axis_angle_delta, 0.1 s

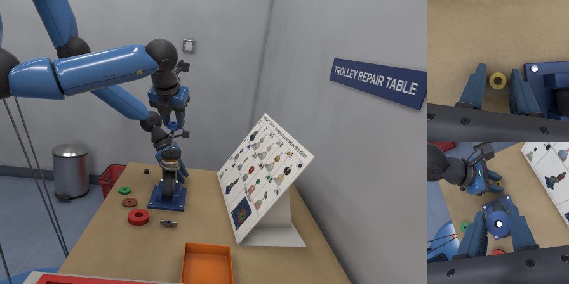R 513 -29 267, 24 52 -82, 91 -42 0, 33. L 573 104 26, 52 -25 -82, -42 -91 0, 34. Base. Camera 421 -837 499, 24 91 -33, 97 -22 12

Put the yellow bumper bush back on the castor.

right position: 0.0 0.0 -0.1; rotation: -0.45 0.68 -0.58 0.1; gripper: 0.0
left position: 0.2 0.0 -0.3; rotation: 0.62 0.61 -0.49 0.1
